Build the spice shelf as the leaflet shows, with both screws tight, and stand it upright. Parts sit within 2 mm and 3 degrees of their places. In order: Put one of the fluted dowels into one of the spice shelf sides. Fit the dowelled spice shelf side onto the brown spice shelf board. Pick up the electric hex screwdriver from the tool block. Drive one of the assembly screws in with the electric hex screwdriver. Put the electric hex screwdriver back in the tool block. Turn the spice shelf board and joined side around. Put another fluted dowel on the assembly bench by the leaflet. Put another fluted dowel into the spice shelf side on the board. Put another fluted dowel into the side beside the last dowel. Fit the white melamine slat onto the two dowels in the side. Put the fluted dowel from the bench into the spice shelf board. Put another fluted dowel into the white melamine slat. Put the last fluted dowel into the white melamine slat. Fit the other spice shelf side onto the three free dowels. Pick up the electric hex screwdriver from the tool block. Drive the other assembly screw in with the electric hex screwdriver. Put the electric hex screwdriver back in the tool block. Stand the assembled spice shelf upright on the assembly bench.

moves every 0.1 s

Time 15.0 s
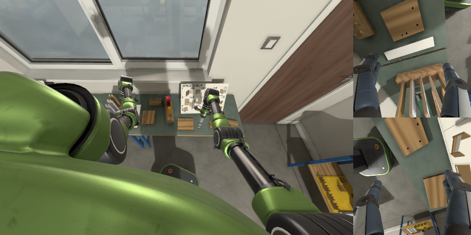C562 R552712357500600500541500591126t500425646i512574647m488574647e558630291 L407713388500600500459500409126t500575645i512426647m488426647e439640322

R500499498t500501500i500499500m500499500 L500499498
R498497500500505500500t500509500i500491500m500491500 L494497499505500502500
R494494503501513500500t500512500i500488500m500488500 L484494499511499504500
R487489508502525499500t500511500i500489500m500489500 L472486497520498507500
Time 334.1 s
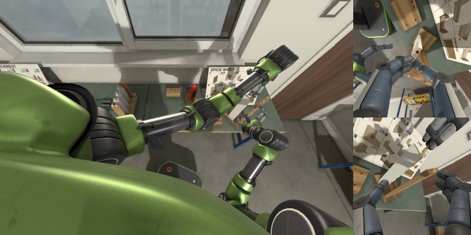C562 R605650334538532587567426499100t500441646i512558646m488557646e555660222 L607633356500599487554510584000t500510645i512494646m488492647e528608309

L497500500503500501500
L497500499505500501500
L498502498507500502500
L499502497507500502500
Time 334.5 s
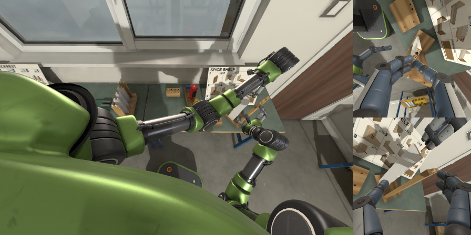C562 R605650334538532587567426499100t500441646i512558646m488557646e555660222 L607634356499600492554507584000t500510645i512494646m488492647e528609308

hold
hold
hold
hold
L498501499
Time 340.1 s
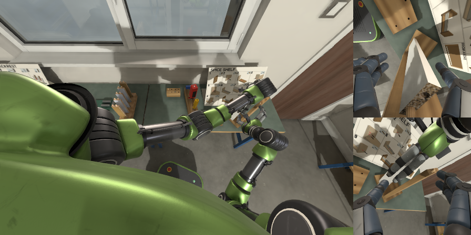C562 R606650335538532587567426499100t500441646i512558646m488557646e556660223 L609662356501600500554499584100t500559645i512442646m488442647e524620303

L495529497
L495531497
L495530497
hold
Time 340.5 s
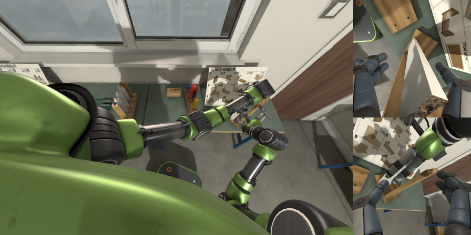C562 R606650335538532587567426499100t500441646i512558646m488557646e556660223 L610664357502600501554498584100t500559645i512442646m488442647e524621303

hold
hold
L495516498
L496506499
L497494500
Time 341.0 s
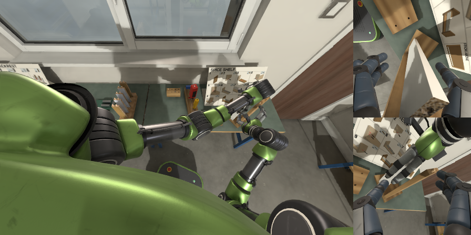C562 R606650335538532587567426499100t500441646i512558646m488557646e556660223 L609664356500600500554500584100t500559645i512442646m488442647e524621303

L498479500
L499460500
L499441499
L498431498
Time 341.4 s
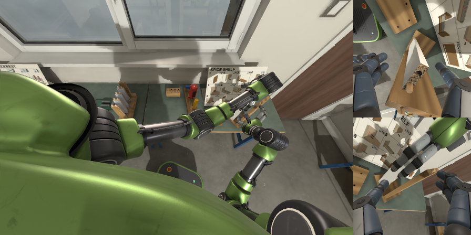C562 R605649334538532587567426499100t500441646i512558646m488557646e555660222 L608652355500600500554500584100t500559645i512442646m488442647e524619303

L499430499
L499439500
L499450500
L499467500
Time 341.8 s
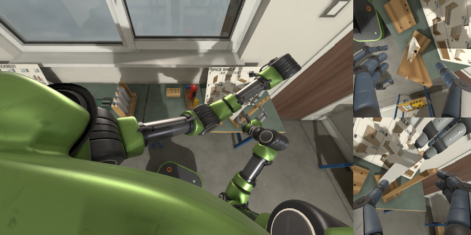C562 R605650334538532587567426499100t500441646i512558646m488557646e555660222 L609634356500600500554500584100t500559645i512442646m488442647e528612305

hold
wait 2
L498499499
hold
L497499500t500495500i500505500m500504500
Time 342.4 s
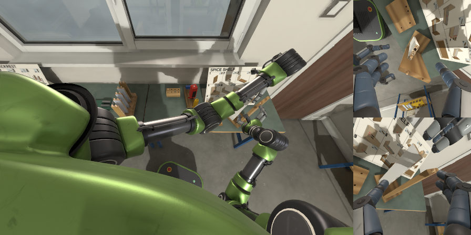C562 R605650334538532587567426499100t500441646i512558646m488557646e555660222 L609631356500600500554500584100t500559645i512442646m488442647e529610305

L488499504500499500500t500488500i500513500m500512500
L476499511499496500500t500488500i500513500
L459502520498493500500t500488500i500513500m500512500
L444505527498490499500t500488500i500513500m500512500
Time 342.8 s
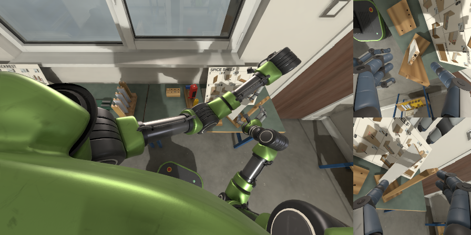C562 R605650334538532587567426499100t500441646i512558646m488557646e555660222 L603631359500600499551501586076t500547645i512454646m488454647e526613307

L431509532498488500500t500488500i500512500m500512500
L424512534497486500500t500488500i500512500m500512500
L420514534497486500500t500488500i500512500m500512500
L419514533498485500500t500488500i500512500m500512500
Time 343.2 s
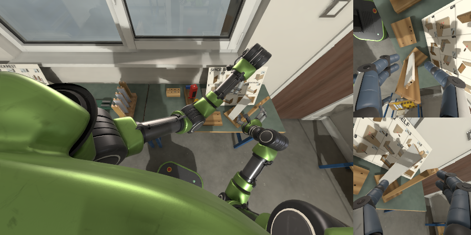C562 R605650334538532587567426499100t500441646i512558646m488557646e555660222 L581634369501600496539503592049t500533645i512468646m488467647e515623312

L418514531498485500500t500488500i500512500m500512500
L418514529499485500500t500488500i500512500m500512500
L417514528499485500500t500496499i500502499m500503499
L416515527499485500500t500484494i500512496m500513496
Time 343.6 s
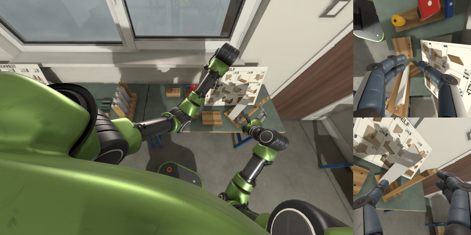C562 R605650334538532587567426499100t500441646i512558646m488557646e555660222 L556639379502600495523504597023t500520645i512480646m488480647e501632315

L417518526499485500500t500498500i500502500m500503500
L418522526500484500500t500486495i500511497m500512497
L421527528500483500500t500504503i500498502m500499502
L424532530500483500500t500495499i500504500m500505499
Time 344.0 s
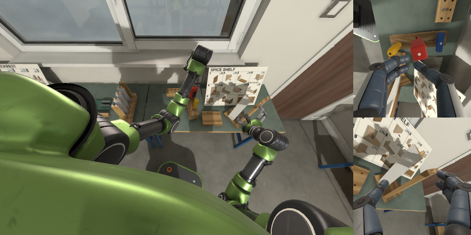C562 R605650334538532587567426499100t500441646i512558646m488557646e555660222 L530646388504600495506505600006t500510642i512487644m488488645e488639316

L429537533500483499500t500486494i500511496m500512496
L433541536500483499500t500504502i500499501m500498501
L437545539499484499500i500496502
L441546543499484499500
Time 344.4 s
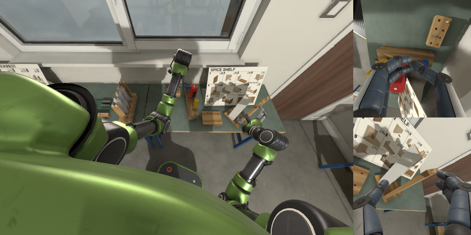C562 R605650334538532587567426499100t500441646i512558646m488557646e555660222 L509658400506600495487506599005t500511644i512489645m488489645e477643317

L444547545499485499500
L447547547499486499500
L450547545499488499500
L455545542500489499500
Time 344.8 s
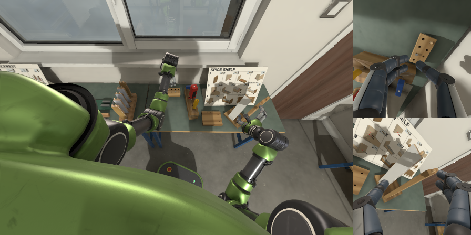C562 R605650334538532587567426499100t500441646i512558646m488557646e555660222 L492673415508599494472509596014t500516646i512485647m488485646e470641322

L465543532500492499500
L475539523501494500500
L486536512
L494531505501498500500
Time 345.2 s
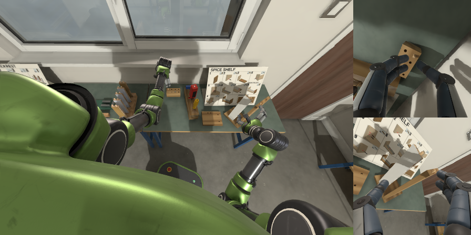C562 R605650334538532587567426499100t500441646i512558646m488557646e556660222 L483687424509599493465509593015t500516646i512485647m488485646e467638326

L498521501
L500511499
hold
hold
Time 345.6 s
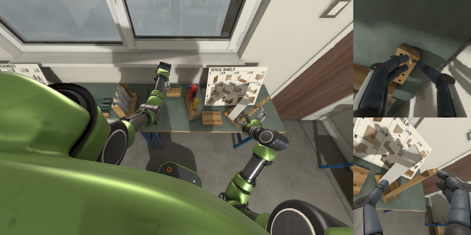C562 R605650334538532587567426499100t500441646i512558646m488557646e555660222 L482692424510599494464509593015t500516646i512485647m488485646e466638326

hold
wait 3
L501499499
hold
hold
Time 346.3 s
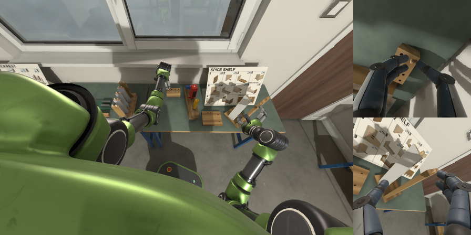C562 R605650334538532587567426499100t500441646i512558646m488557646e555660222 L482692424510599494464509593015t500516646i512485647m488485646e467638326

L502504497
L502509495
L502514494500501500500
L501514496
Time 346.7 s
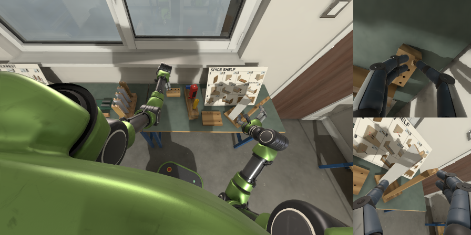C562 R605650334538532587567426499100t500441646i512558646m488557646e555660222 L483695423510599494465509593015t500516646i512485647m488485646e467639325

L500510498
L500506498
hold
hold
L499499499
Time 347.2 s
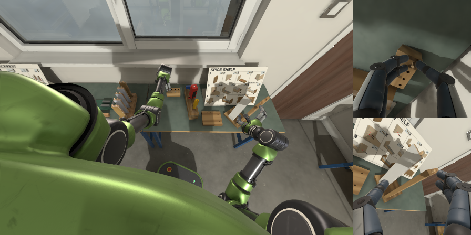C562 R605650334538532587567426499100t500441646i512558646m488557646e555660222 L483697423509599495465508593014t500516645i512485647m488485646e467639325

L499497499
L499498500
L499501500t500501500
hold
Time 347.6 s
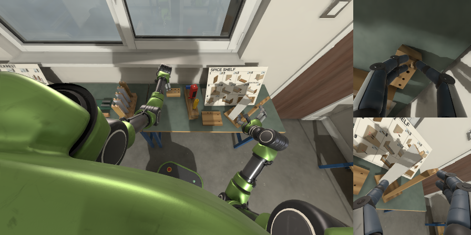C562 R605650334538532587567426499100t500441646i512558646m488557646e555660222 L483697423510599494465509593014t500516645i512485647m488485646e467639325

hold
hold
Lt500502501
hold
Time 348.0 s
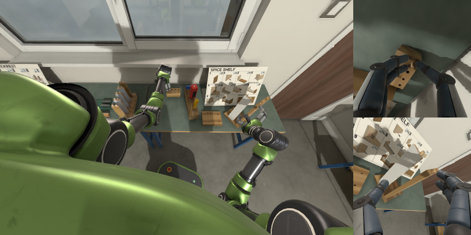C562 R605650334538532587567426499100t500441646i512558646m488557646e555660222 L483697423510599494465509593014t500516645i512485647m488485646e467639326

hold
hold
Lt500497501i500505500m500504500
Lt500496500
Lt500496500i500505500m500505500
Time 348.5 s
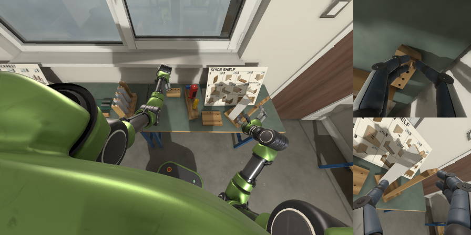C562 R605650334538532587567426499100t500441646i512558646m488557646e555660222 L483697424509599494465509593009t500514645i512488647m488488646e467639326

L500502498t500495500i500505500m500505500
Lt500495500i500505500m500505500
L500501498i500505500m500505500
Lt500499500i500501500m500501500
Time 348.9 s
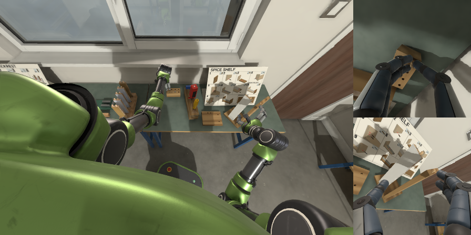C562 R605650334538532587567426499100t500441646i512558646m488557646e555660222 L483697424509599494465509593001t500510646i512493647m488491647e467639326

Lt500497498i500502498m500503498
Lt500494497i500503498m500505497
hold
hold
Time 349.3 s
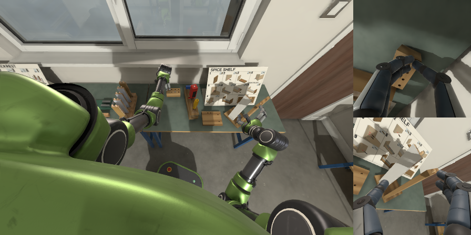C562 R605650334538532587567426499100t500441646i512558646m488557646e555660222 L483697423510599494465509593000t500509644i512496645m488492646e467639325

hold
L500498498
L500497499i500501500
L500495499
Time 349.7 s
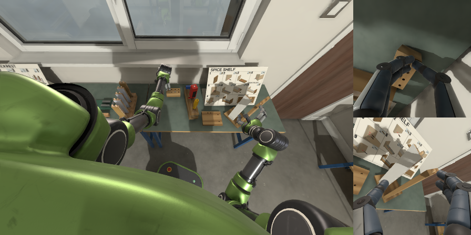C562 R605650334538532587567426499100t500441646i512558646m488557646e555660222 L483697423510599494465509593000t500508644i512496645m488491646e467639325

L500494499
L500492499
L500491498
L500488498
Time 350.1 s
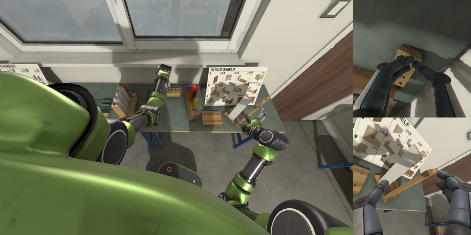C562 R605649334538532587567426499100t500441646i512558646m488557646e555660222 L483695423510599494465509593000t500508644i512497645m488491646e467639325

L500486499
L500483499
L500483499
L500487499
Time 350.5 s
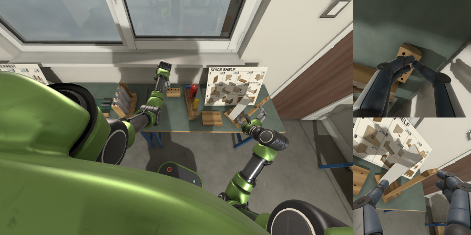C562 R605650334538532587567426499100t500441646i512558646m488557646e555660222 L483690423510599494465509593000t500508644i512497645m488491646e467639325

hold
hold
hold
hold
L507489496500502501500
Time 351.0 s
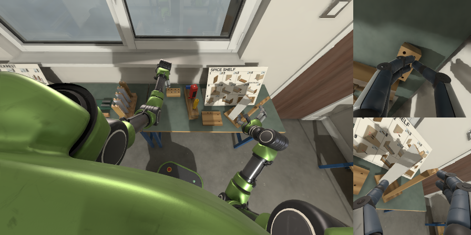C562 R605650334538532587567426499100t500441646i512558646m488557646e555660222 L483689423510599494465509593000t500508644i512497645m488491646e467639326

L516478492500504501500
L531461485500509501500
L542449480500513501500
L552440475501517500500
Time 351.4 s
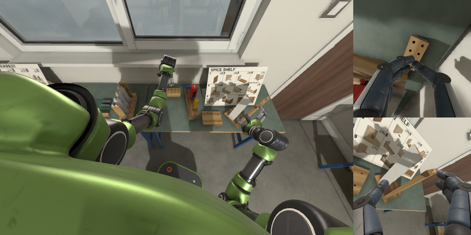C562 R605650334538532587567426499100t500441646i512558646m488557646e555660222 L492677419508599494474508596000t500508644i512497645m488491646e470639324

L557435473502519500500t500497499m500506498
L560435471502520500500
L563436470502521501500
L566440468502522501500
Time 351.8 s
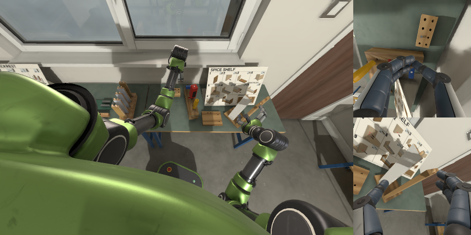C562 R605650334538532587567426499100t500441646i512558646m488557646e555660222 L511657410506600495496505600000t500508644i512497645m488491646e477638324

L569443467503522501500
L572450467503522500500
L575456467504522500500
L578464467503521500500
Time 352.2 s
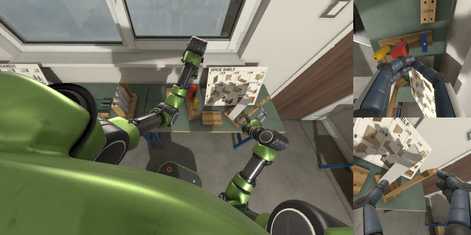C562 R605650334538532587567426499100t500441646i512558646m488557646e555660222 L534641400504600498520501598000t500508644i512497645m488491646e488634323

L580469467503521500500
L582475466502519500500
L583480464501518501500
L583483462501515501500
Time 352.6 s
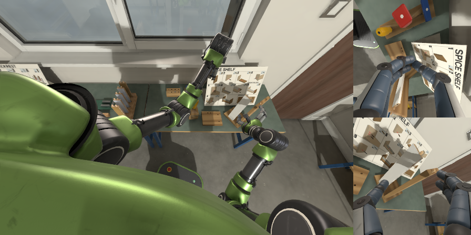C562 R605650334538532587567426499100t500441646i512558646m488557646e555660222 L560634389502600499540500592000t500508644i512497645m488491646e502627321

L581485460500513501500
L579485456498511500500
L577484453497509500500
L572482451496507501500
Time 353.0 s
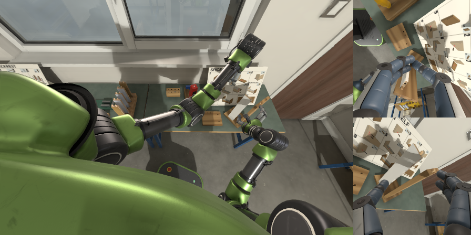C562 R605650334538532587567426499100t500441646i512558646m488557646e555660222 L585629375501600497551502586000t500508644i512497645m488491646e515618317

L566482452495505501500
L553485459m500507497
L540491469496502500500
L525502480
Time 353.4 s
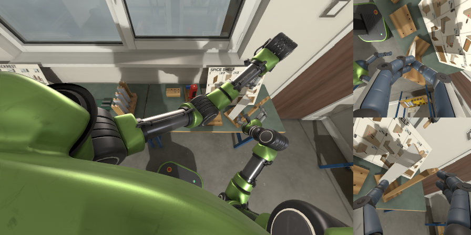C562 R605650334538532587567426499100t500441646i512558646m488557646e555660222 L602625363499600492554507584000t500508645i512497645m488492646e526607312

L514512488
L505521493
L501524496
L499519498
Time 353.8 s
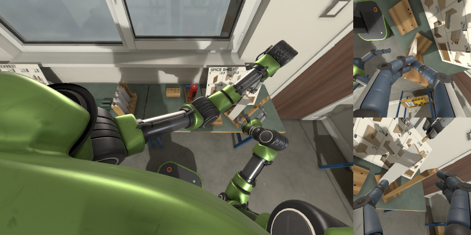C562 R605650334538532587567426499100t500441646i512558646m488557646e555660222 L605631361499600491554508584000t500508645i512497645m488492646e527607310

hold
hold
L499500499
hold
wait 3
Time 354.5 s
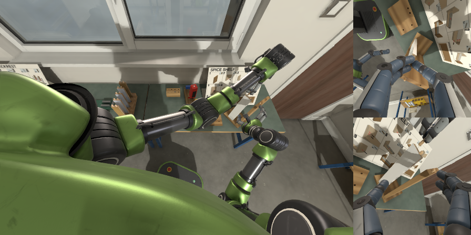C562 R605650334538532587567426499100t500441646i512558646m488557646e555660222 L605633361499600491554508584000t500508645i512497645m488492646e527609310

L497499500
hold
hold
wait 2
L497501499499500498500
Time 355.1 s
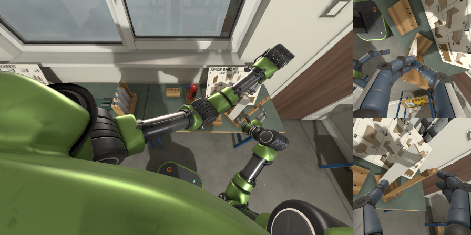C562 R605650334538532587567426499100t500441646i512558646m488557646e555660222 L605633361499600491554508584000t500508645i512497645m488492646e527609310

L496503498498500496500
L496505499498500495500
L496505499498500495500
hold
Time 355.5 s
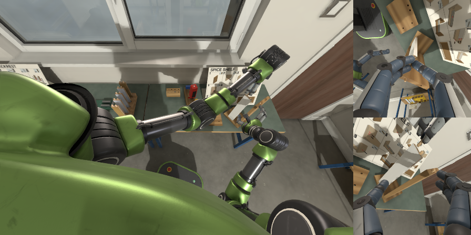C562 R605650334538532587567426499100t500441646i512558646m488557646e555660222 L604635360504599489555507584000t500508645i512497645m488492646e525612310

L498501500
hold
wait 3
Li500498500m500507497
hold
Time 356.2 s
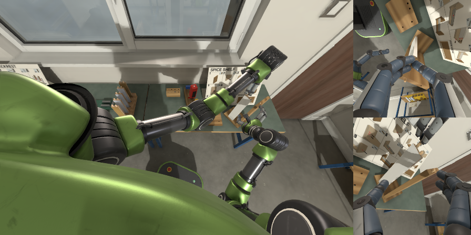C562 R605650334538532587567426499100t500441646i512558646m488557646e555660222 L604635361505599489555507584000t500508645i512496645m488492646e524613310

hold
Li500498500
Li500498500
Li500498500
Li500498500
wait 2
L499499499498500502500
L499498500495500503500
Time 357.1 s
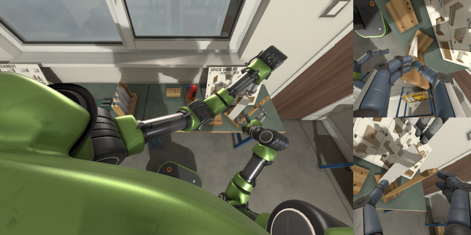C562 R605650334538532587567426499100t500441646i512558646m488557646e555660222 L604635361505599488555507584000t500508645i512492645m488492646e524612311

L499498500494500504500
L499498500494500504500
L499500500
L499501499
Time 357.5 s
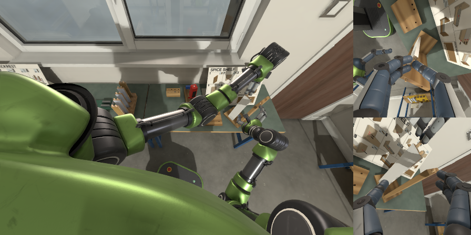C562 R605650334538532587567426499100t500441646i512558646m488557646e555660222 L604635361500598482554515583000t500508645i512492645m488492646e526608313

L499503499
L499504499
hold
hold
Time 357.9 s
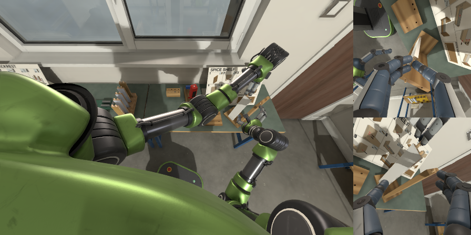C562 R605650334538532587567426499100t500441646i512558646m488557646e555660222 L604636361500598482554515583000t500508645i512492645m488492646e526608313

hold
Lt500498499i500498500m500505498
Lt500499500i500499500m500502500
Lt500501500m500499500
Lt500502500i500498500m500498500
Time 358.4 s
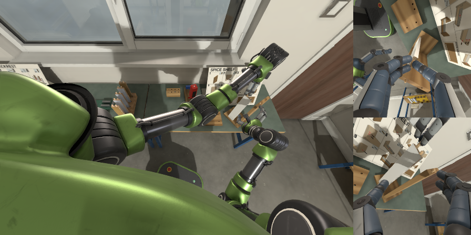C562 R605650334538532587567426499100t500441646i512558646m488557646e555660222 L604636361500598482554515583001t500509645i512491645m488491647e526608313

Lt500504500i500497500m500497500
Lt500505500i500495500m500496500
Lt500514500i500487501m500487500
Lt500521501i500479502m500480500
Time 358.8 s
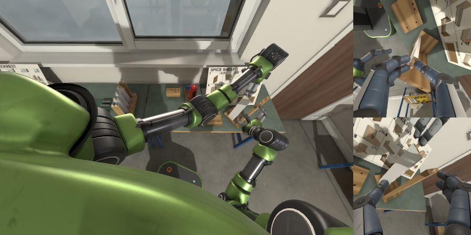C562 R605650334538532587567426499100t500441646i512558646m488557646e555660222 L604637361500598482554515583012t500515645i512486645m488486647e526608313

Lt500526501i500473501m500474500
Lt500528501i500470501m500471500
Lt500528500i500470500m500471500
Lt500521500m500478500
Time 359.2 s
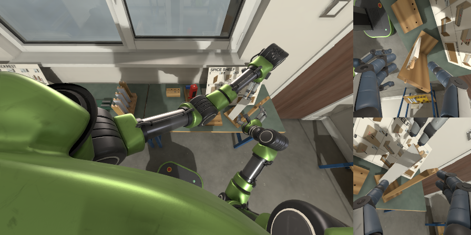C562 R605650334538532587567426499100t500441646i512558646m488557646e555660222 L604637361500598482554515583075t500547646i512454647m488455647e526608313

hold
Lt500505499
hold
hold
L499499499501500500500
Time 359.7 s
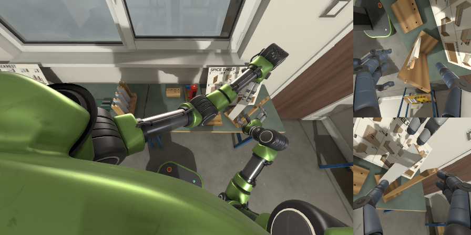C562 R605650334538532587567426499100t500441646i512558646m488557646e555660222 L604637361500598482554515583099t500559645i512443647m488442647e526608313

L500498498505500500500
L501497496510500500500
L502496495514500500500
L503495495515500500500
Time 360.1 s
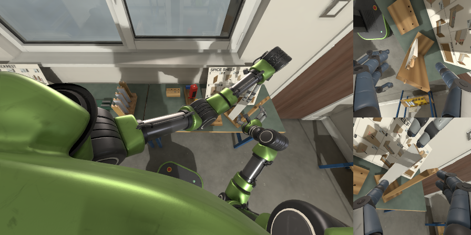C562 R605650334538532587567426499100t500441646i512558646m488557646e555660222 L605636360500600492554507584099t500559645i512443647m488442647e526610310

L502496496512500500500
hold
hold
hold
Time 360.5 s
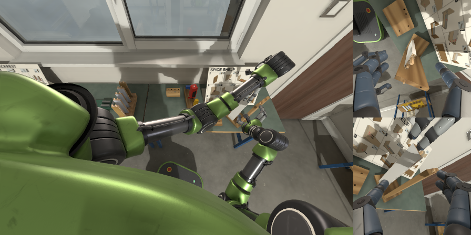C562 R605650334538532587567426499100t500441646i512558646m488557646e555660222 L606635360500600500554500584099t500559645i512443647m488442647e526613307

hold
hold
L499510499
L498522500
L498537500
